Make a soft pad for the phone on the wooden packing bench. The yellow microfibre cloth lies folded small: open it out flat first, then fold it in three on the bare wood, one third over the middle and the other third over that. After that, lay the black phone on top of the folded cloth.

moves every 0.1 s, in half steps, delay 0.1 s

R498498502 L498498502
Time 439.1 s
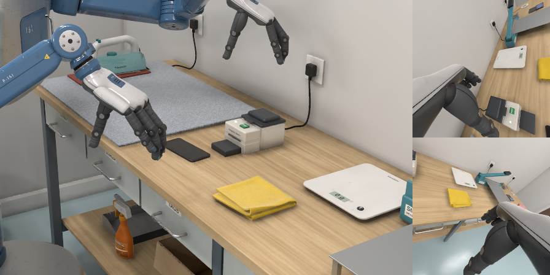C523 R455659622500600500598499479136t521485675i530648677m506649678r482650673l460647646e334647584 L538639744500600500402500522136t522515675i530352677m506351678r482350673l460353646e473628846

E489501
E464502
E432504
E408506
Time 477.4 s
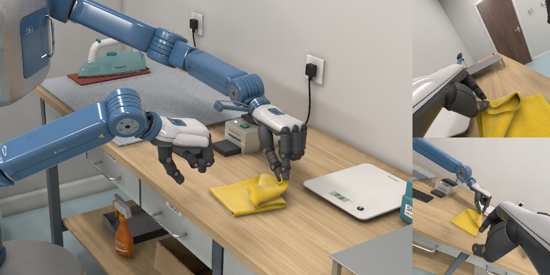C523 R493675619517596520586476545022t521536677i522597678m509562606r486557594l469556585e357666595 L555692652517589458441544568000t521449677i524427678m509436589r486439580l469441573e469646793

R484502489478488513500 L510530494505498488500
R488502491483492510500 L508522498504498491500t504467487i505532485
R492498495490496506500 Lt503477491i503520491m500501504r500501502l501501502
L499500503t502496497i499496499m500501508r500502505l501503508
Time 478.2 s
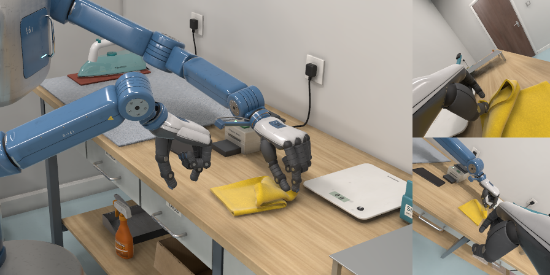C523 R489677614505600504583494555022t521536677i522597678m509562606r486557594l469556585e362659593 L559700650525589462444545570011t521457676i522412677m509438603r486443592l470444582e467648788

Li500498501m500500502l500500501
Li500501500
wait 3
Lt500499500
hold
L495494503t500502500i500498500
L493484504t500506500i500495500
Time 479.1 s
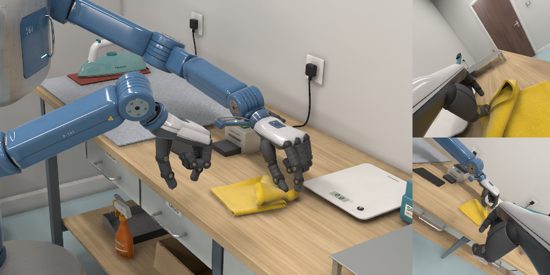C523 R489677614505600504583494555022t521536677i522597678m509562606r486557594l469556585e362659593 L558700650525589462444545570015t521459677i522407678m509438605r486443594l470445584e467648788

L488468507t500507500e506488503
L477452509e508486518
L462442511501500502500t500501500e511486523
L436450510511504507500t500499500i499500500
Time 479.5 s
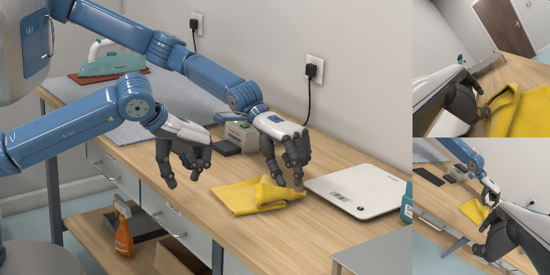C523 R489677614505600504583494555022t521536677i522597678m509562606r486557594l469556585e362659593 L557695651525589462444546569024t521466677i522403678m509438606r486443594l470445584e468647792

L410464509524506514500
L392478506532510518500t500499500
L386486507534510522500e512452486
L388496508534510522500
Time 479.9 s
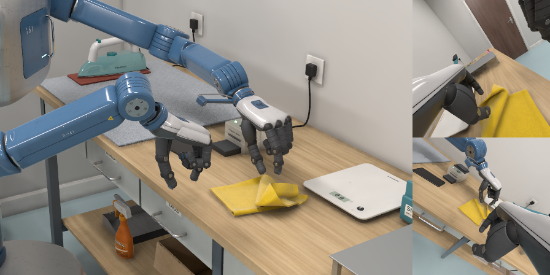C523 R489677614505600504583494555022t521536677i522597678m509562606r486557594l469556585e362659593 L541687653519594473444533576023t521465677i521403678m509438606r486443594l470445584e471643797

L396506508533508520500
L411524506529506518500
L428538508523504515500
L448542507516502511500
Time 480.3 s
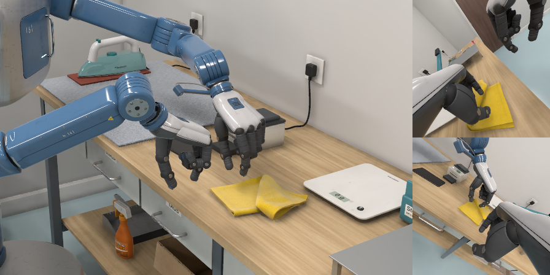C523 R489677614505600504583494555022t521536677i522597678m509562606r486557594l469556585e362659593 L520689655506599492445510583023t521464677i521403678m509438606r486443594l470445584e472637794

L465534507510502508500
L481516504
L490504503
L497498502501500502500
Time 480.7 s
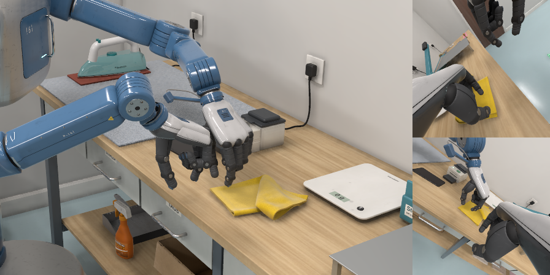C523 R489677614505600504583494555022t521536677i522597678m509562606r486557594l469556585e362659593 L513697657501600499445501584023t521464677i521403678m509438606r486443594l470445584e471639793

hold
hold
L495502508499506498500t500497500i500503500e500500500
L491510512496514498500t500495499i500505499m500500499r500500499e501506513
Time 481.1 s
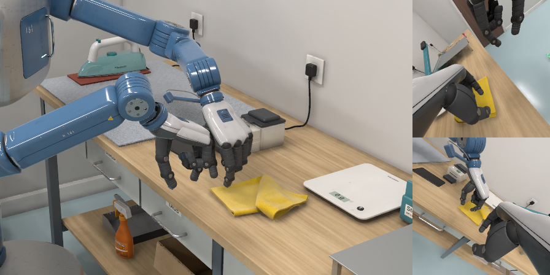C523 R489677614505600504583494555022t521536677i522597678m509562606r486557594l469556585e362659593 L512697657500600500445500584023t521464677i521403678m509438606r486443594l470445584e471639792

L489520520495524496500t500499500i500501500m499500500r500500501
L485524523495526499500t500498500i500502500r499500500
L490524518496518500500t501493499i501507499m500500497r500500497l501500498
L493520509t500499500i500501500m501500500r500499500l501500500
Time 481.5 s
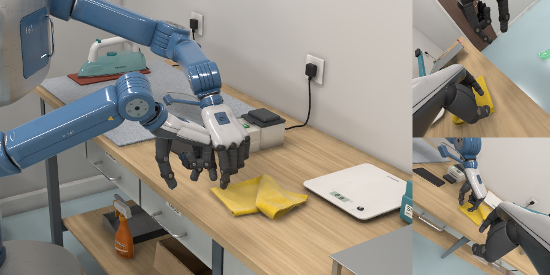C523 R489677614505600504583494555022t521536677i522597678m509562606r486557594l469556585e362659593 L511700659502600497457503590018t521461676i522405678m509438605r486443594l470445584e471641798

L498514504t499502500m500500501r500500501
L499510503500500500500
Li499499500l500500501
L498500504
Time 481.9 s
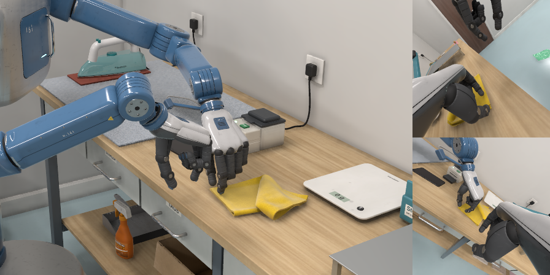C523 R489677614505600504583494555022t521536677i522597678m509562606r486557594l469556585e362659593 L510704660502600496460504592017t521460676i522407678m509438605r486443594l470445584e471644799

hold
hold
hold
L498498501503500501500
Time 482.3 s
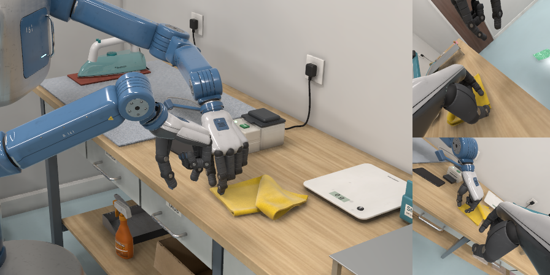C523 R489677614505600504583494555022t521536677i522597678m509562606r486557594l469556585e362659593 L510704660502600496460504592017t521461676i521406678m509438605r486443594l470445585e471644799

L498498501506500503500t500499500i500501500
L499498498t500496500i500504500
L501496497
L501496497t500496500i500505500
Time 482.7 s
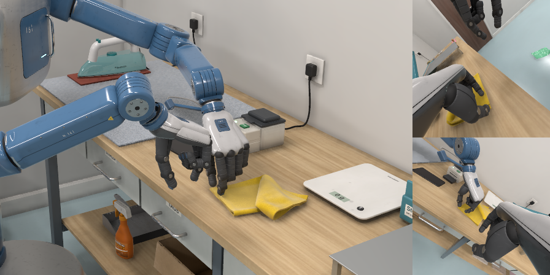C523 R489677614505600504583494555022t521536677i522597678m509562606r486557594l469556585e362659593 L510705660500600499460501592014t521458676i522408678m509438605r486443594l470445585e471643797

L501496497t500497500i500505500
L500498496t500497500i500505500
L501498495t500497500i501505500
L501496495t500497500i501506500
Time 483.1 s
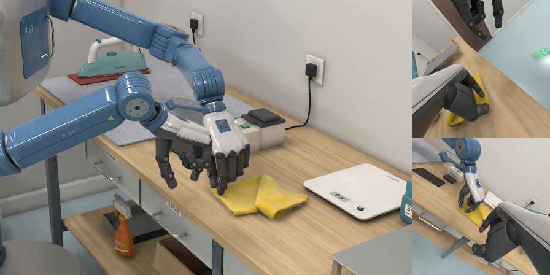C523 R489677614505600504583494555022t521536677i522597678m509562606r486557594l469556585e362659593 L511705658500600499460501592006t521454676i522415678m509438605r486443594l470445585e470643795

L501496497t500497500i501505500
L501496497t500497500i500505500
L501498497t500496500i500506500
L501498497t500496500i501506500
